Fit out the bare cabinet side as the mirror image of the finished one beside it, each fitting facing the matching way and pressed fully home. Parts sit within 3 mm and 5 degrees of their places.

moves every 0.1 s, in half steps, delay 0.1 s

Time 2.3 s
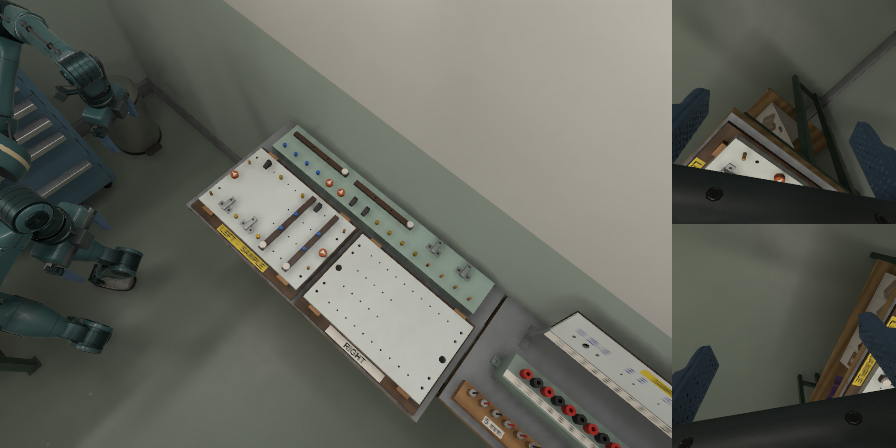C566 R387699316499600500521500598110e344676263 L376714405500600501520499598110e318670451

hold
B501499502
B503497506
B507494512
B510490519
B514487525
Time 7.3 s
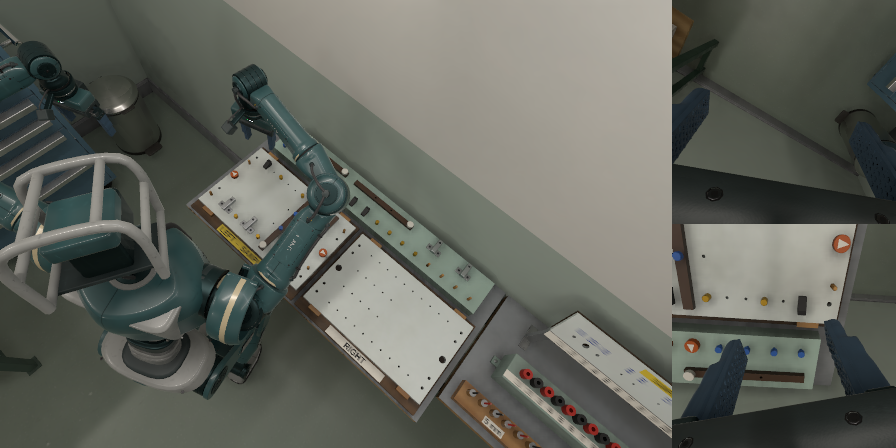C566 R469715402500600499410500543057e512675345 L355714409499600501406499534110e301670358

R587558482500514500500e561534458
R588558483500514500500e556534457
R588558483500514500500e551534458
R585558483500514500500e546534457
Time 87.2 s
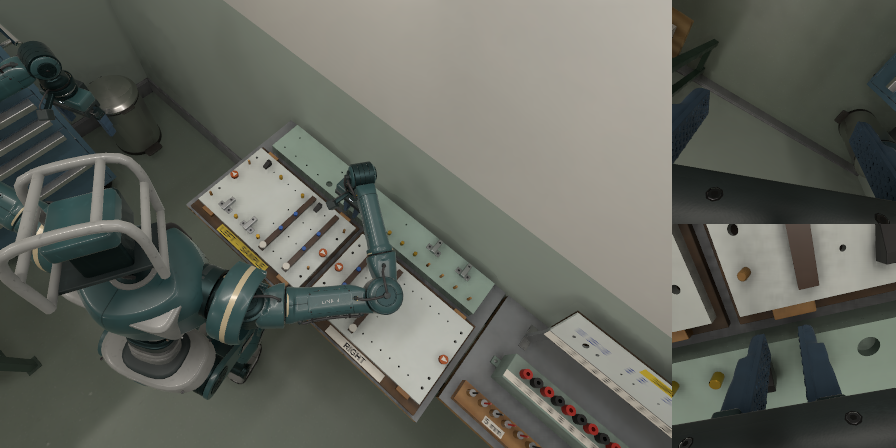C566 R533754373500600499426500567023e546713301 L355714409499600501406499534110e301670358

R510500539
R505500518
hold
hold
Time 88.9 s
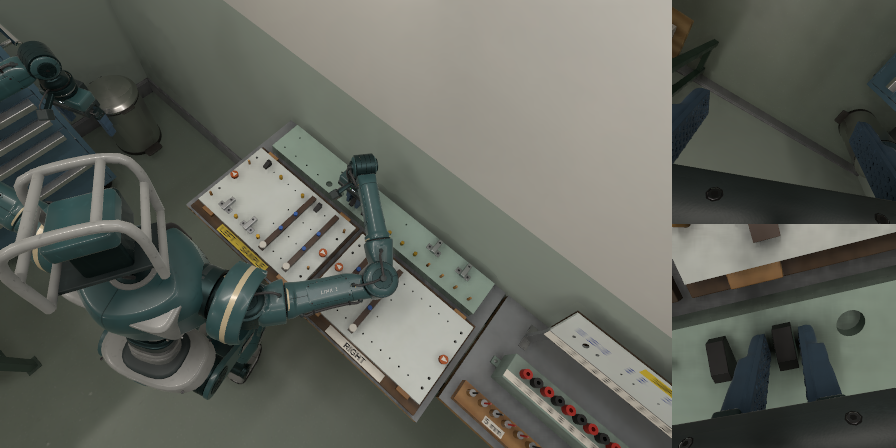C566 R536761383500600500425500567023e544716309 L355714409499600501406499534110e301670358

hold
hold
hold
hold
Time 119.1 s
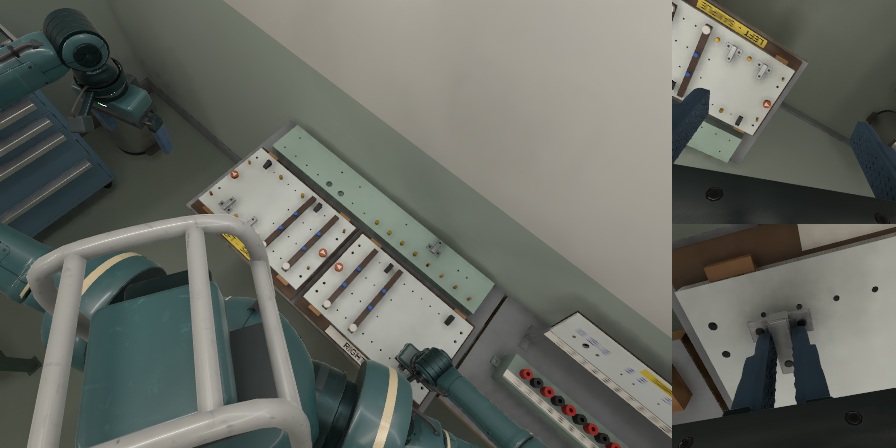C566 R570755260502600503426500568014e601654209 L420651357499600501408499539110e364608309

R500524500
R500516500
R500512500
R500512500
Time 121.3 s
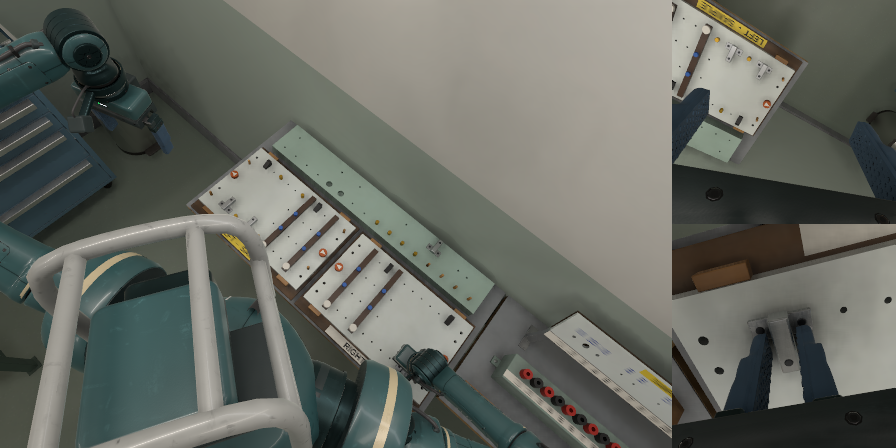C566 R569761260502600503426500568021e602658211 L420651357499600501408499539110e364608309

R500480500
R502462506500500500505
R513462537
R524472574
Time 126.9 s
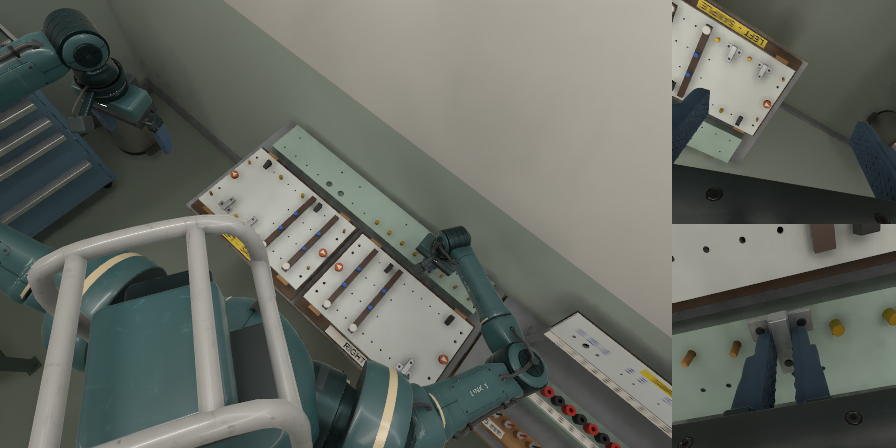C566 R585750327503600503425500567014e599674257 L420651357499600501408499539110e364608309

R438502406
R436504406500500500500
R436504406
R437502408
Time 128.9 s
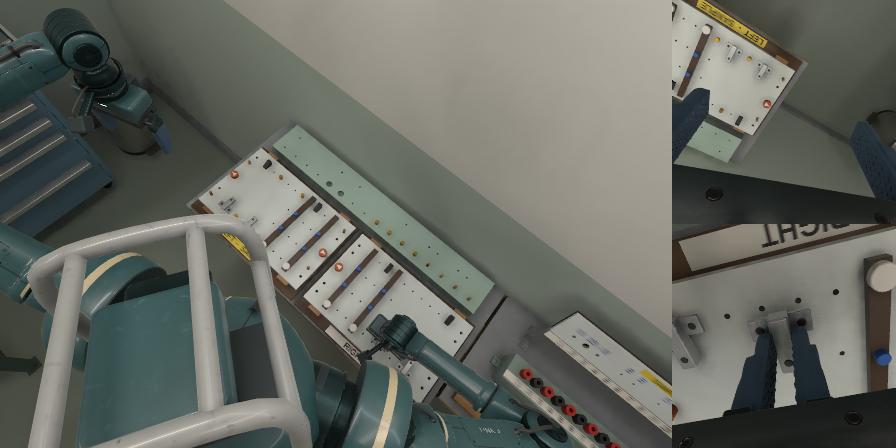C566 R553755277502600503426500567014e602672227 L420651357499600501408499539110e364608309

R494512495
R498512497
R499512498
R500512500
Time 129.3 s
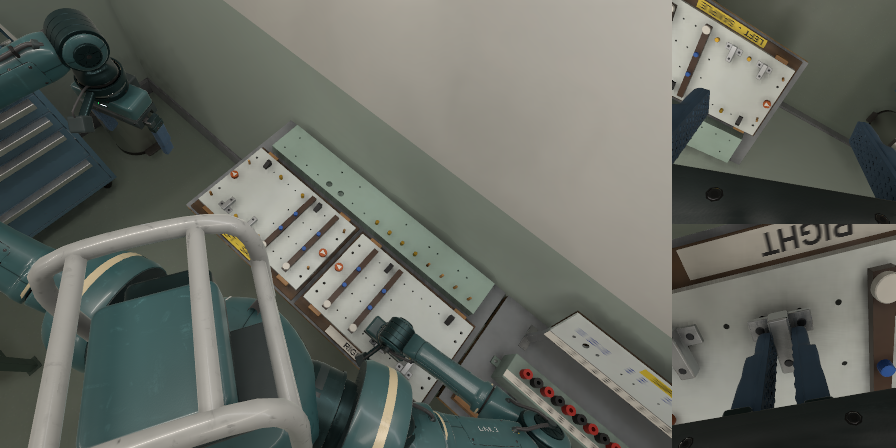C566 R552757276502600503426500567014e602674227 L420651357499600501408499539110e364608309

R500512500
R500510500
R500510500
R500510500
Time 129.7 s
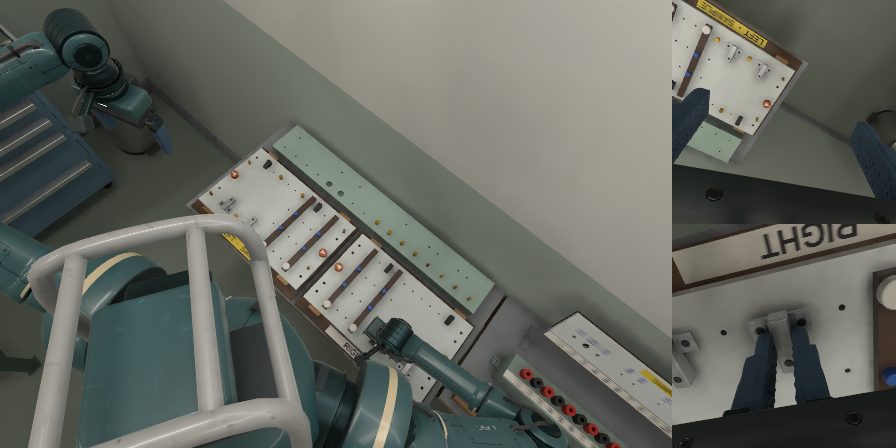C566 R552759276502600503426500567014e601675228 L420651357499600501408499539110e364608309

R500510500
R500510500
hold
hold
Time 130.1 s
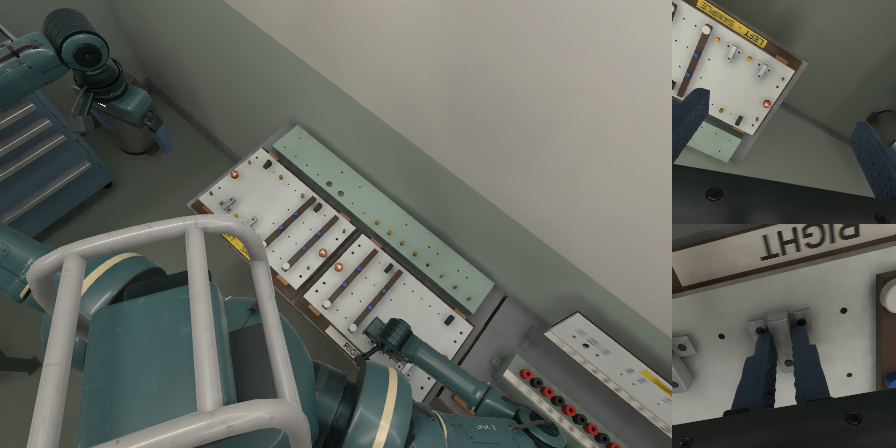C566 R552761276502600503425500567014e601675228 L420651357499600501408499539110e364608309

R500508500
hold
hold
R500504500
R500498500
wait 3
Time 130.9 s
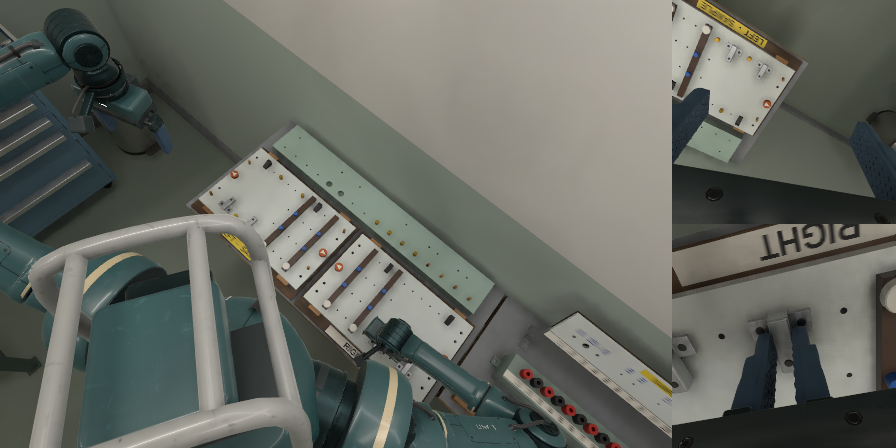C566 R552761276502600503425500567014e601676228 L420651358499600501408499539110e364608309

R500498500500500500514
R500498500500500500507
hold
hold
R500496500
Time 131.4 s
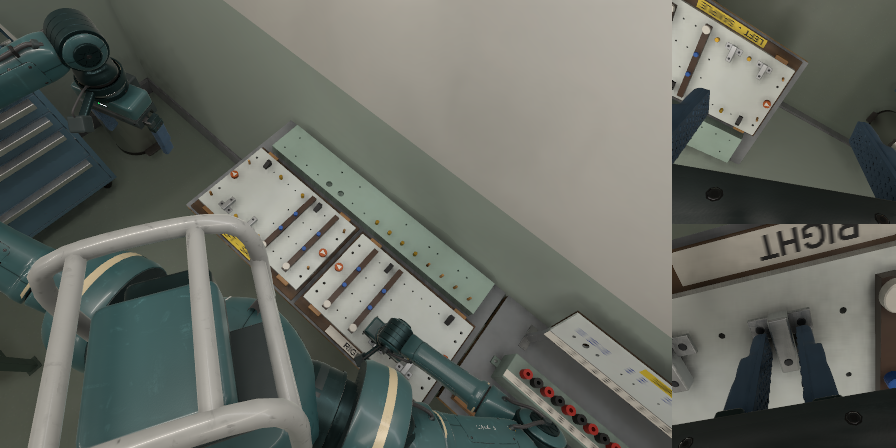C566 R552760276502600503425500567021e601675228 L420651357499600501408499539110e364608309

R500480500
R502464506
R502464538e504492527
R502472574
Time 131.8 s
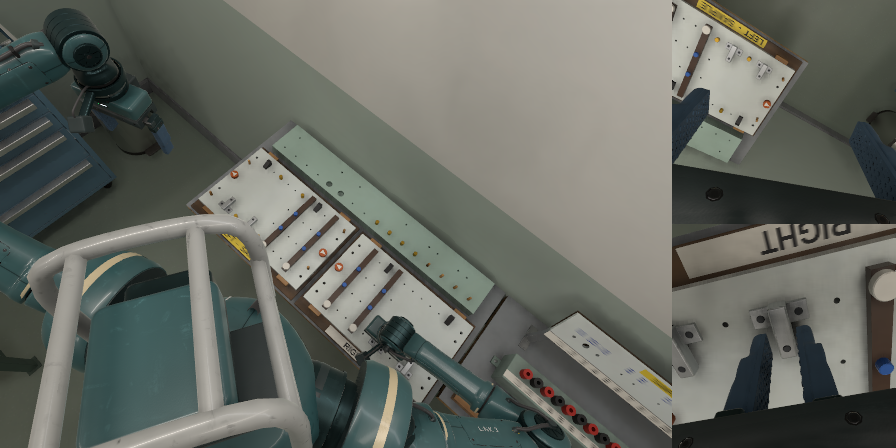C566 R552755277502600503426500567021e602674227 L420651357499600501408499539110e364608309

R502486595
R501496601
R502498603498500501500
R502498603
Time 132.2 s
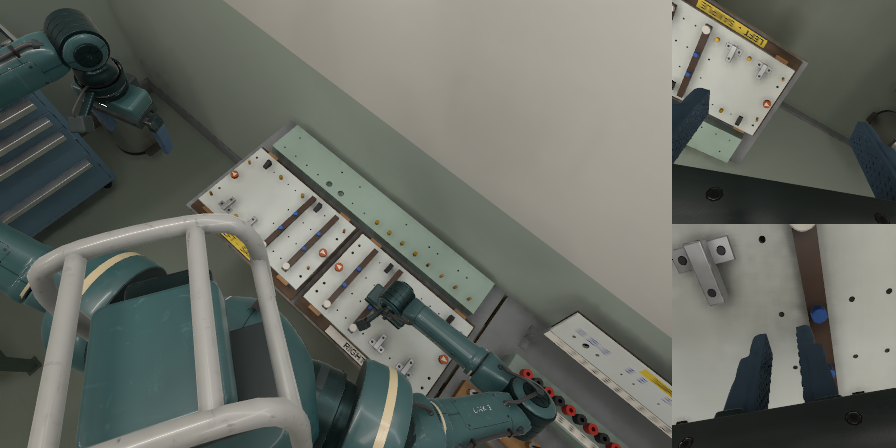C566 R552753298502600502425500567021e600677241 L420651358499600501408499539110e364608309

R502500603
R502502603500500500500
R502500603
R502498603499500503500
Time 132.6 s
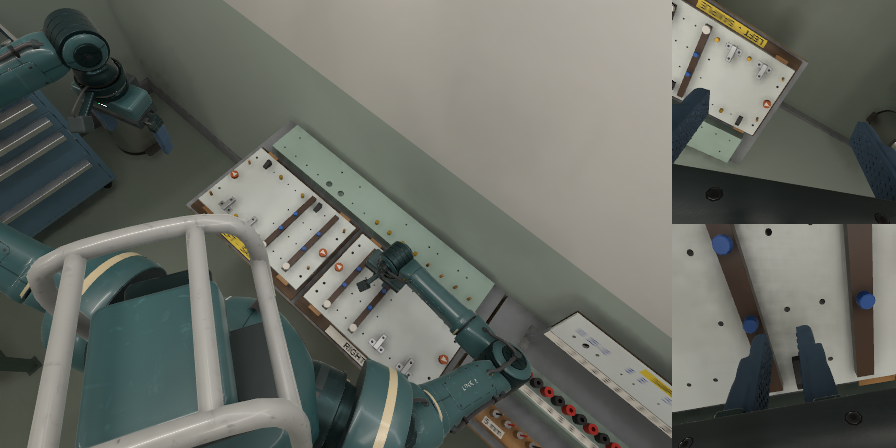C566 R553753320502600501425500567021e595681258 L420651357499600501408499539110e364608309

R504500601
R504500601
R502500603500500500500
R501500601
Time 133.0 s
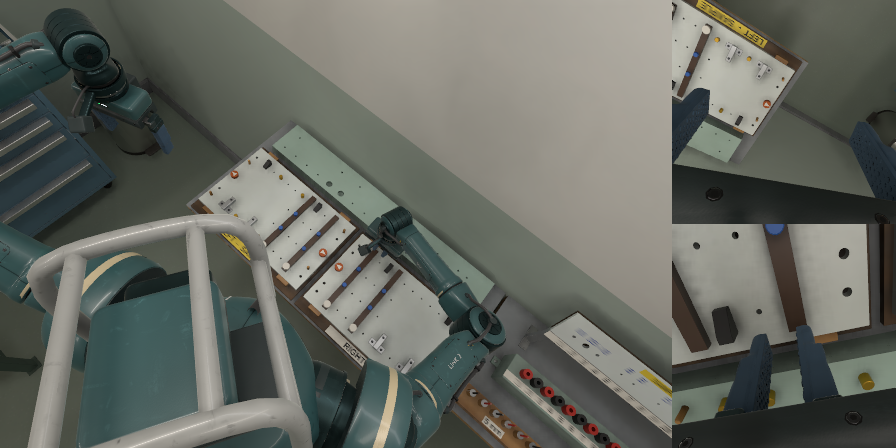C566 R553753345500600500425500567021e583682279 L420651357499600501408499539110e364608309

R503500593
R504500580
R502500559500500500500
R501500540
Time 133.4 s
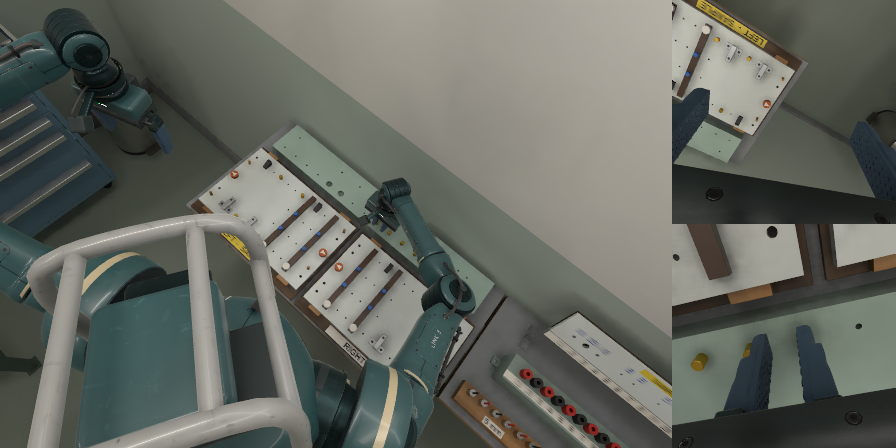C566 R554753362500600500425500567021e573681290 L420651358499600501408499539110e364608309

hold
R502500506
hold
hold
R500510500
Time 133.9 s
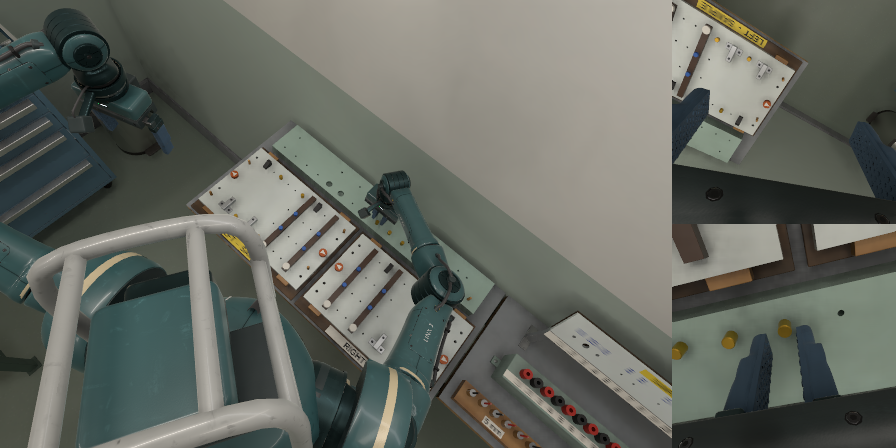C566 R554753365500600500425500567021e568680294 L420651357499600501408499539110e364608309

R503522501
R500526500
R500526500
R500522500
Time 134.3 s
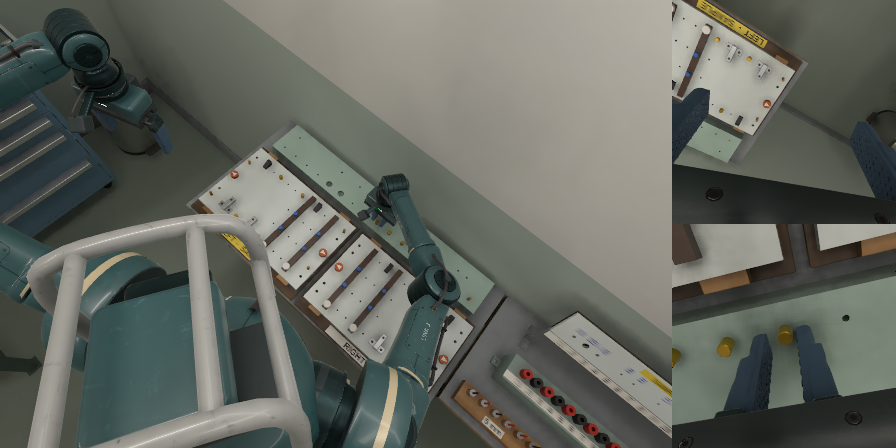C566 R554758366500600500425500567021e565682295 L420651358499600501408499539110e364608309

R500514500
R498506501
R500502500
hold
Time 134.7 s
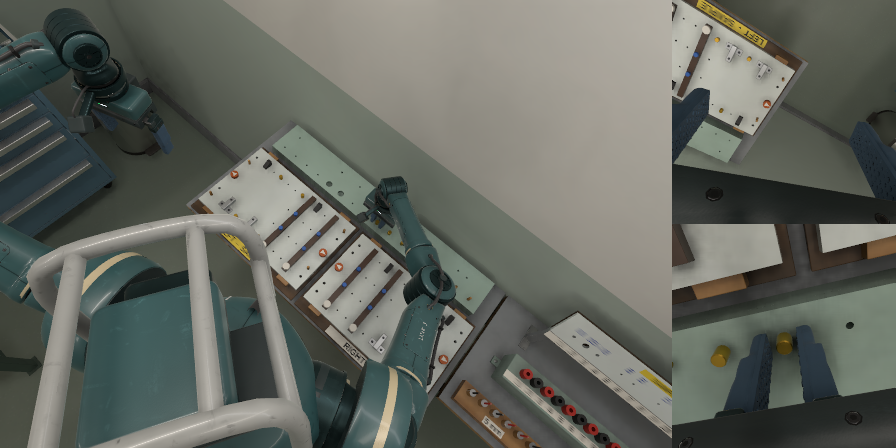C566 R554760366500600500425500567021e564682295 L420651357499600501408499539110e364608309

R500500500500500500479
hold
hold
hold
hold
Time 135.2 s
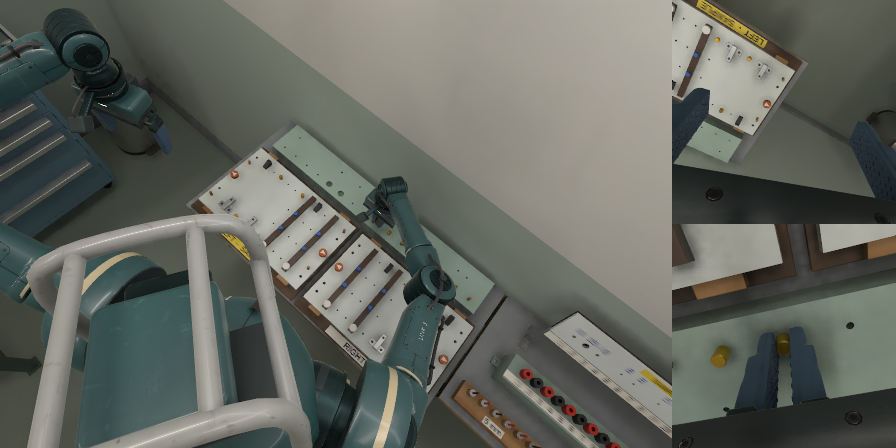C566 R554760366500600500425500567010e564682295 L420651357499600501408499539110e364608309

hold
R500480500
R501460494
R513454469
R524460440
R534478419
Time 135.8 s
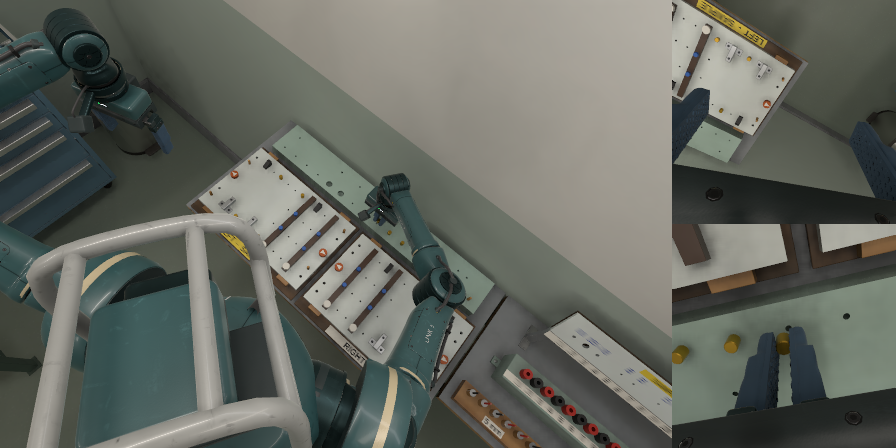C566 R555754363500600500425500567010e571680292 L420651358499600501408499539110e364608309

R536494407
R538502404
R538502404
R539502401
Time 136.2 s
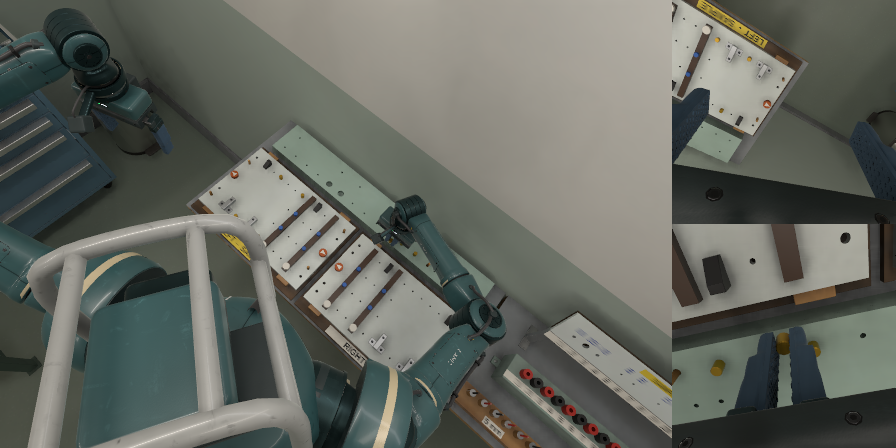C566 R563750342500600500425500567010e590679271 L420651358499600501408499539110e364608309

R538502404
R535508413
R530512426
R519520450
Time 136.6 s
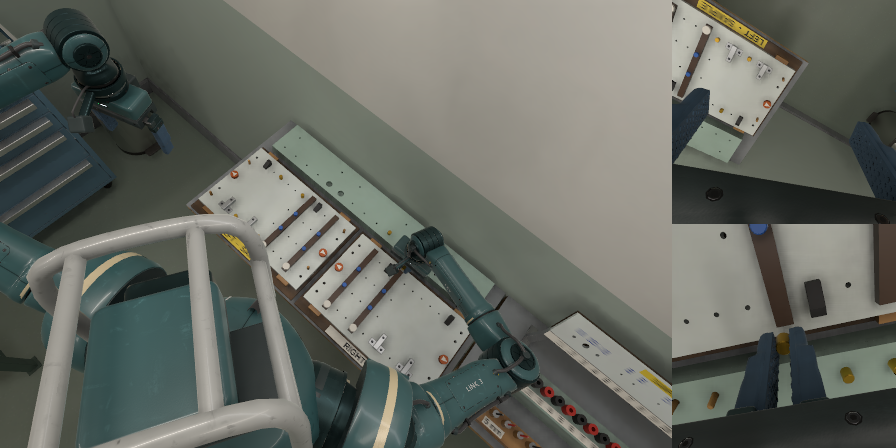C566 R570751324500600500425500567010e597676257 L420651357499600501408499539110e364608309

R509524477
R503516493
hold
hold
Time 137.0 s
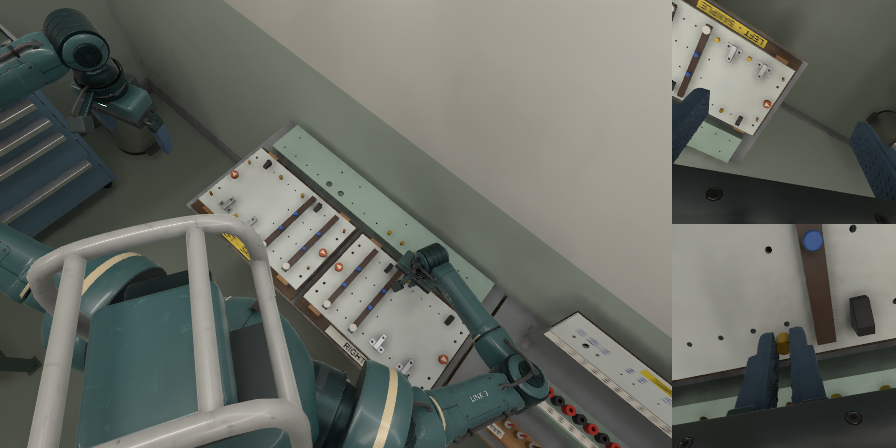C566 R573755318500600500425500567010e599676251 L420651358499600501408499539110e364608309

R499518503
R499532506
R499530506
R499518503
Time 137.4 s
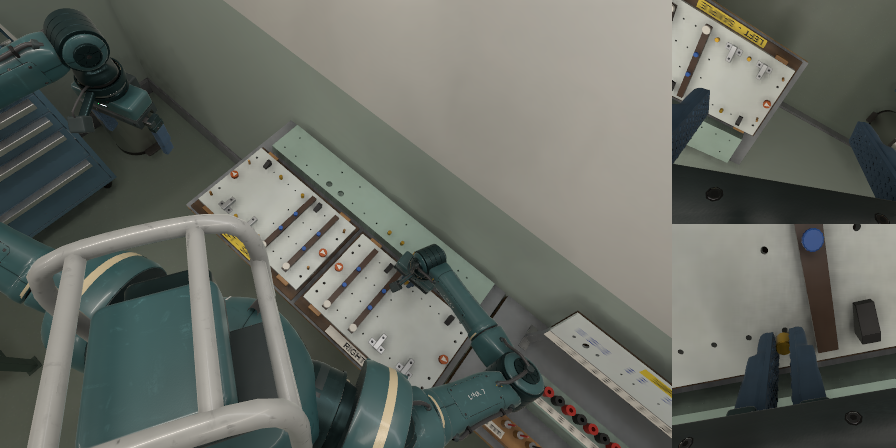C566 R573759318500600499426500567010e598678252 L420651358499600501408499539110e364608309

R502512499
R502510499
R500510500
R500510500
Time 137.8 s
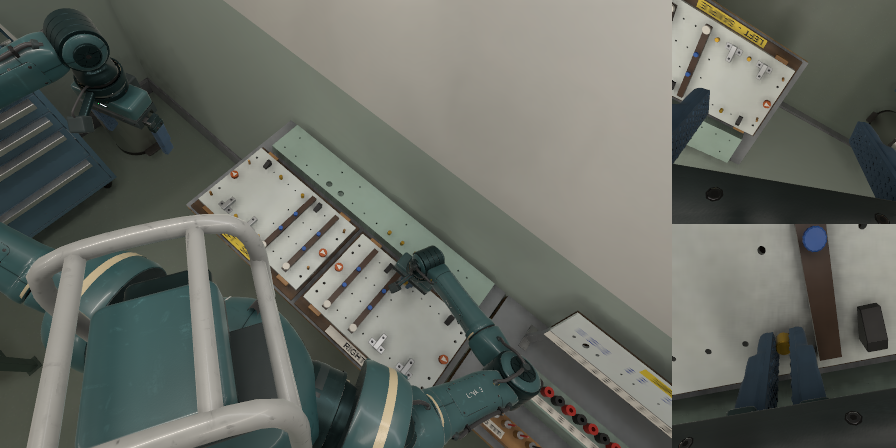C566 R573762318500600500425500567010e597680253 L420651357499600501408499539110e364608309

R500510500
R500510500
hold
hold
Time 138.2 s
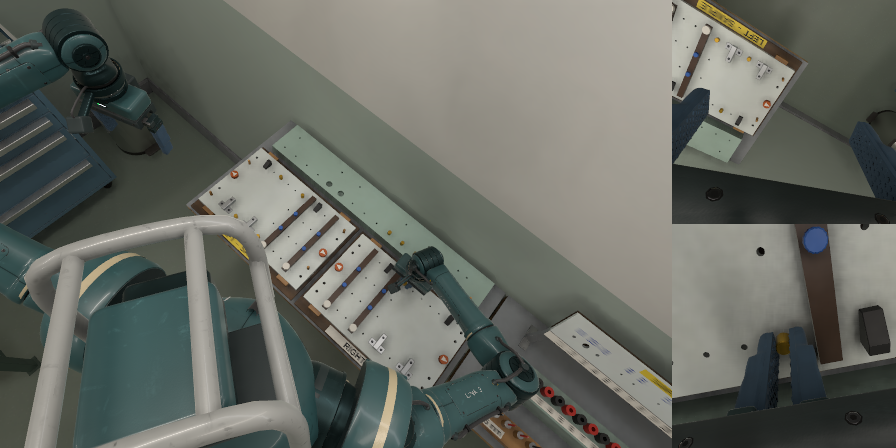C566 R573763318500600500425500567010e597680253 L420651357499600501408499539110e364608309

R500504500
R500500500
R500498500
hold
hold
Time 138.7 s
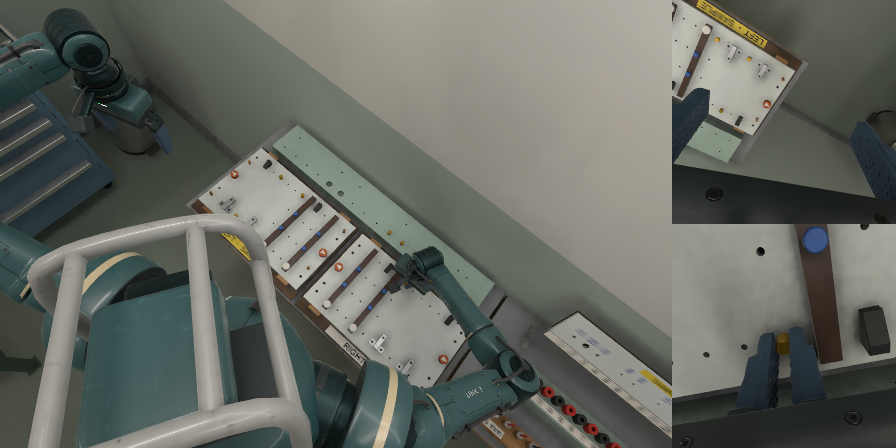C566 R573763318500600500425500567010e597680253 L420651358499600501408499539110e364608309

R500498500500500500514
R500498500500500500509
hold
hold
R500490500
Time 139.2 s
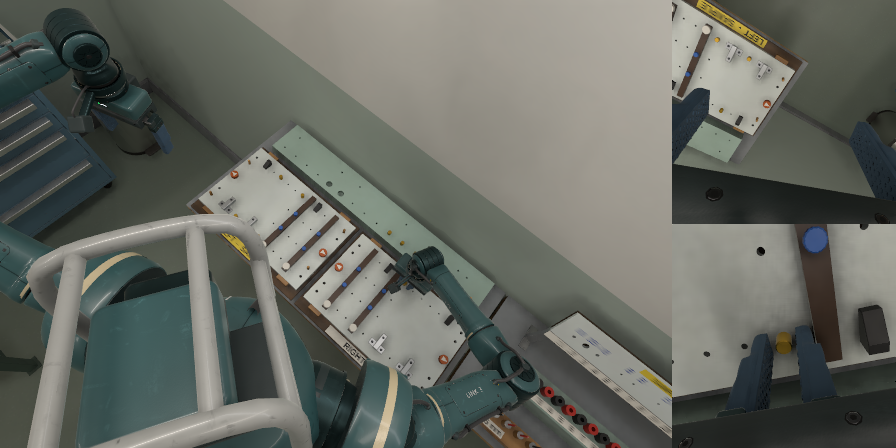C566 R573762318500600500425500567019e597680253 L420651357499600501408499539110e364608309

R500472500
R496460515500500500504
R491458543
R483468570
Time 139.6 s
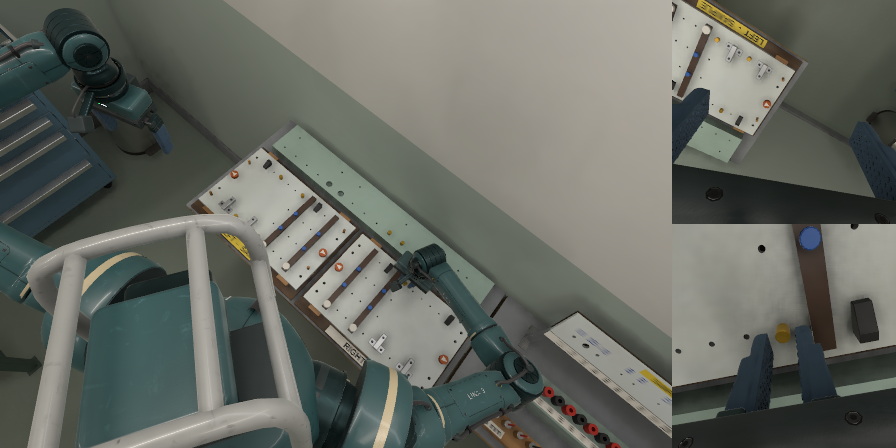C566 R572756321500600500425500567023e597678255 L420651357499600501408499539110e364608309

R478486585
R476500592
R477502593
R478500588
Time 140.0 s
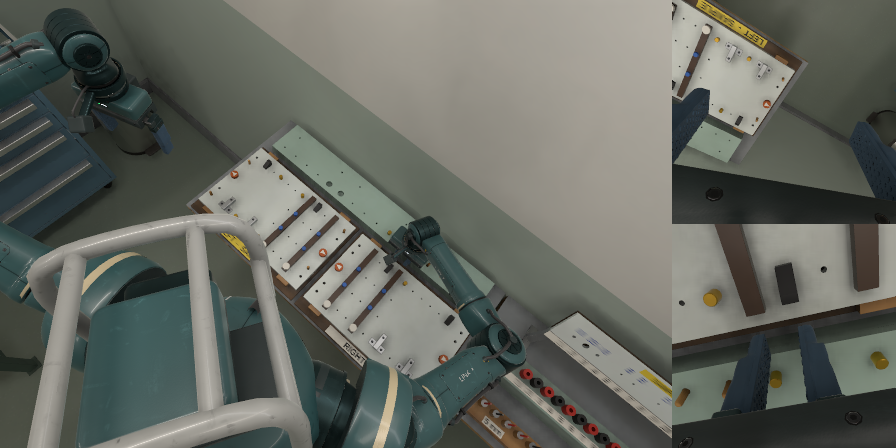C566 R568754339499600499425500567023e589680273 L420651357499600501408499539110e364608309

R479500580502500499500
R484502565
R490502546
R495500525
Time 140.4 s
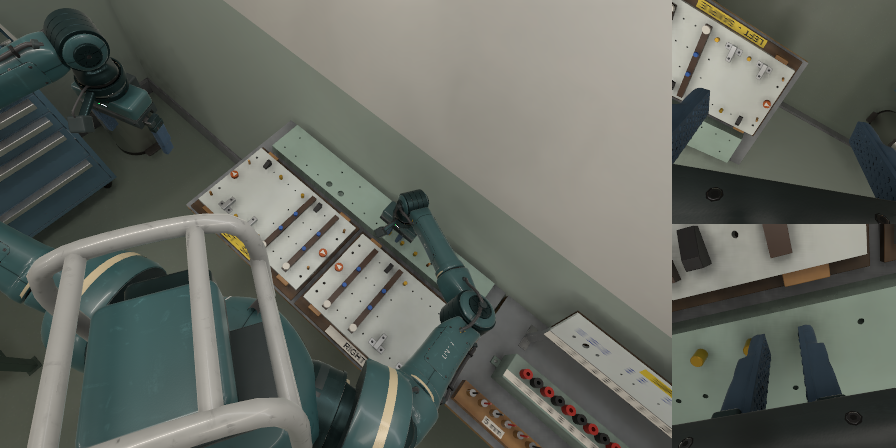C566 R564754354500600499425500567023e580680283 L420651358499600501408499539110e364608309

R500500510
hold
R500500500
hold
R500506500
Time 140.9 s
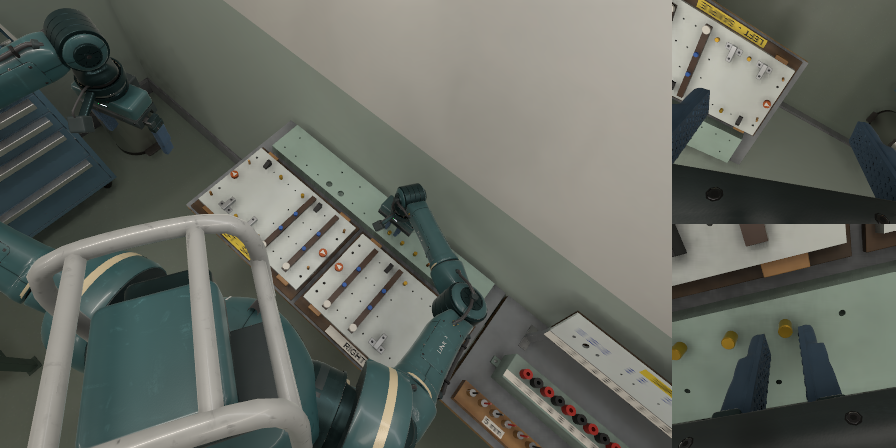C566 R563754357500600500425500567023e578680286 L420651357499600501408499539110e364608309

R500514500
R498522501
R498524501
R500524500
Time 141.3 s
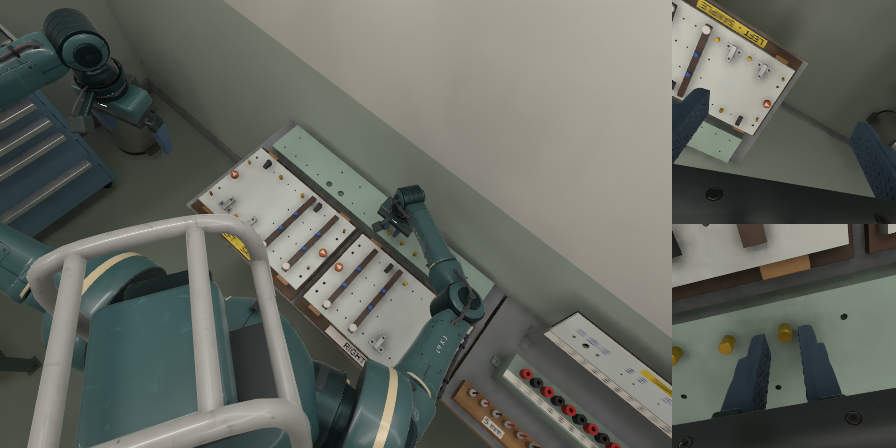C566 R563757357500600500425500567023e576681286 L420651357499600501408499539110e364608309

R500518500
R500510500
hold
hold
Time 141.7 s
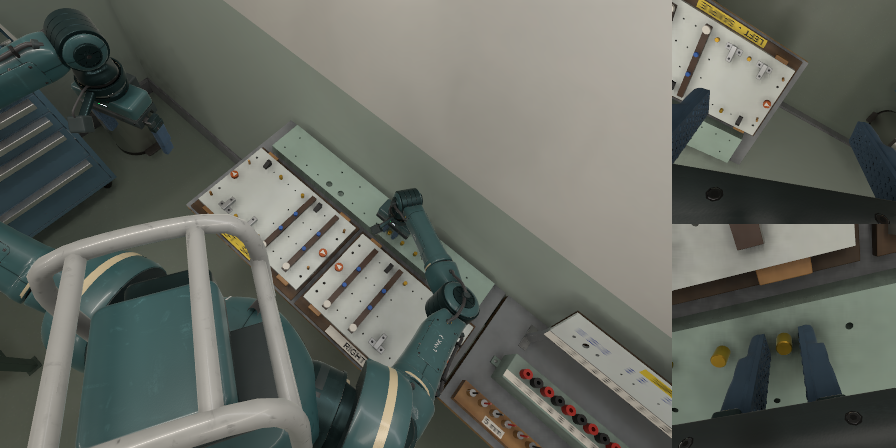C566 R563760357500600500425500567023e575682287 L420651357499600501408499539110e364608309

R500500500500500500476
hold
hold
hold
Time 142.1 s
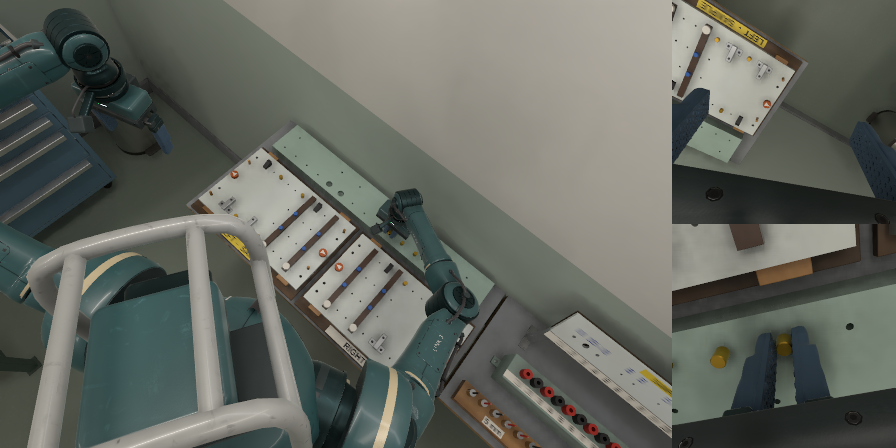C566 R563760357500600500425500567012e575682287 L420651357499600501408499539110e364608309

hold
hold
R500478500
R498460494
R490458464
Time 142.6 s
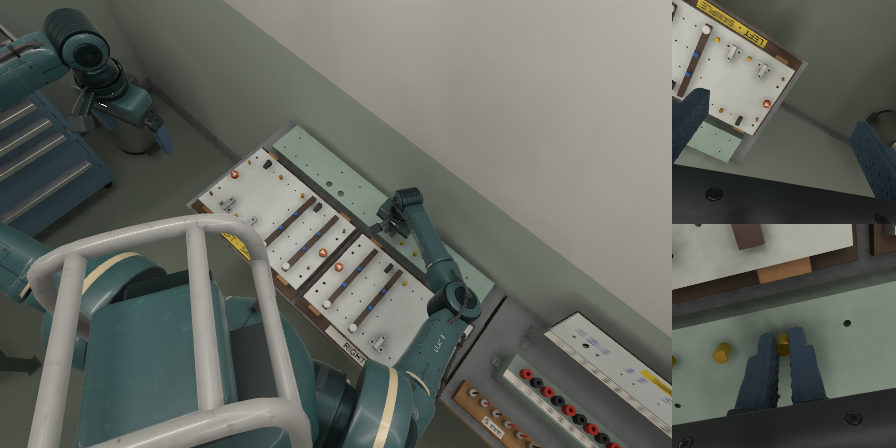C566 R563756357500600500425500567010e577681286 L420651358499600501408499539110e364608309

R480470429
R473484407
R470496399
R469502398
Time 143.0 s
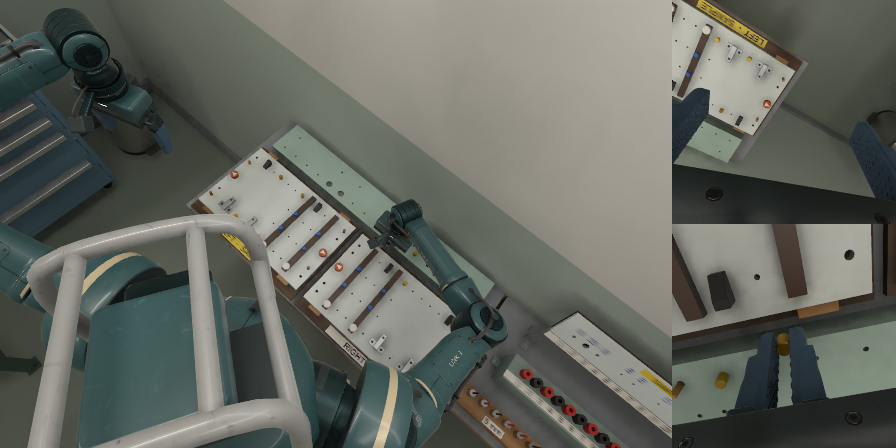C566 R558752341500600501425500567010e586680276 L420651357499600501408499539110e364608309

R469502398
R469502395
R469504395
R469502398
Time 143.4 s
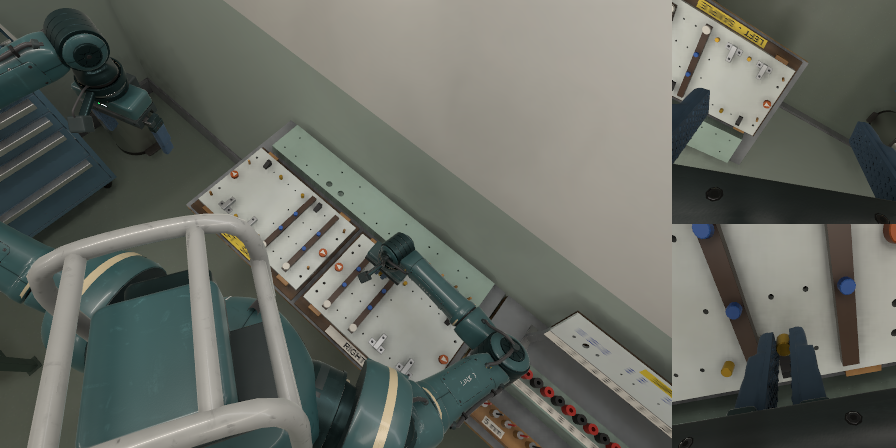C566 R552752319500600500425500567010e594680262 L420651358499600501408499539110e364608309

R469502398
R470502399500500500500
R471504401
R473506407
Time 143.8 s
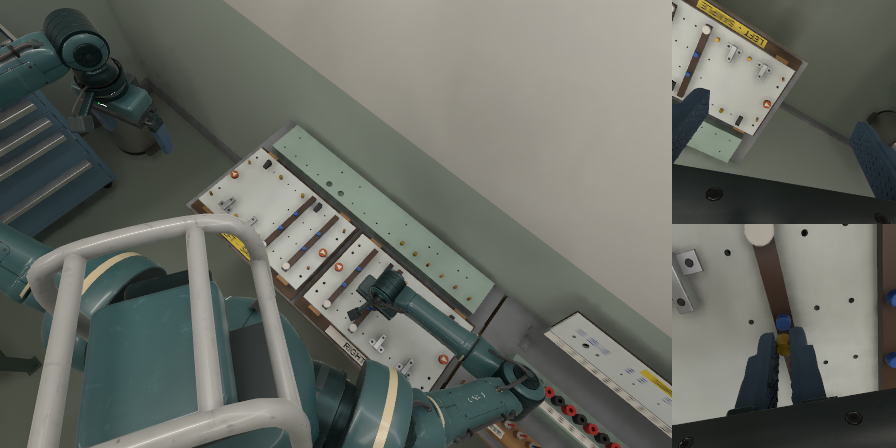C566 R545752297500600501425500567010e599679249 L420651357499600501408499539110e364608309

R475510420
R484518448
R493524476
R497518492
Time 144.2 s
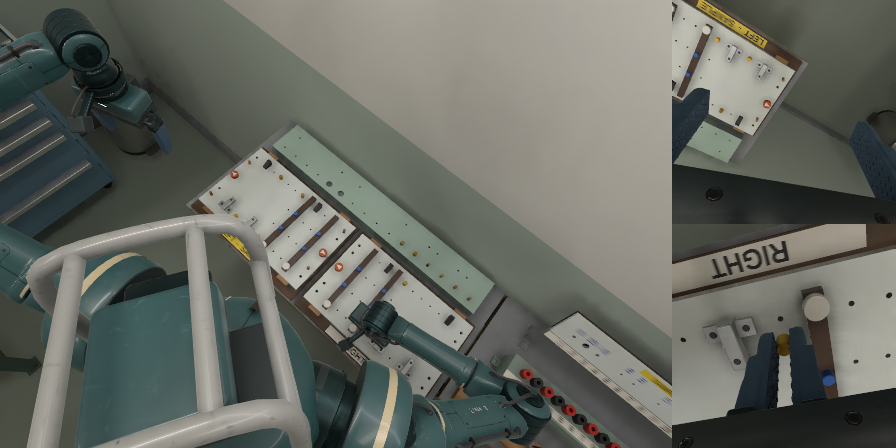C566 R541755282500600500426500567010e599680239 L420651357499600501408499539110e364608309

hold
hold
hold
R500510500
R502520499
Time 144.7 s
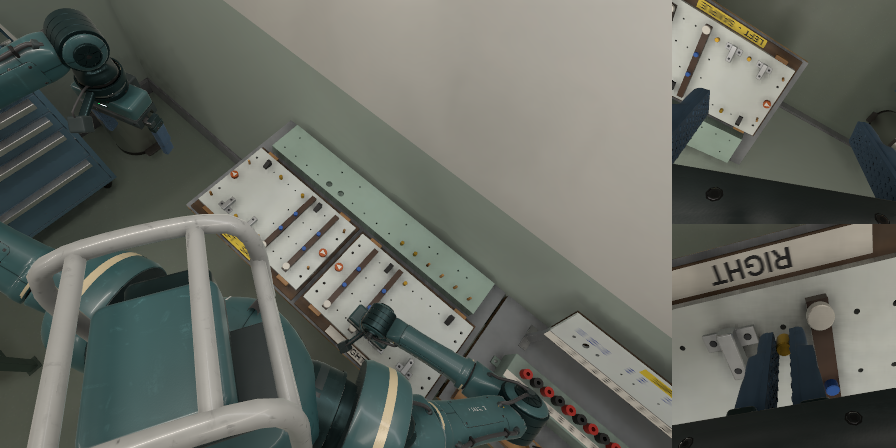C566 R541756282500600500426500567010e599680239 L420651357499600501408499539110e364608309

R501520497
R500514500
R498512501
R500512500
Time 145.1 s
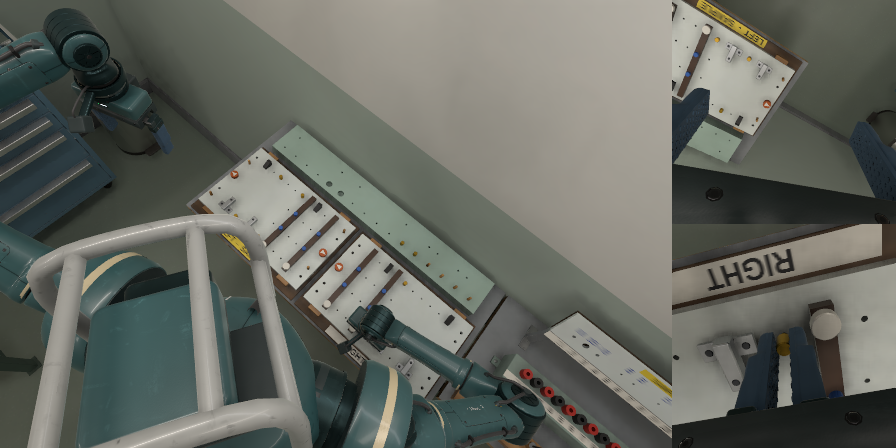C566 R541760282500600500426500567010e599682239 L420651357499600501408499539110e364608309

R500510500
R499510498
R500510500
R500510500
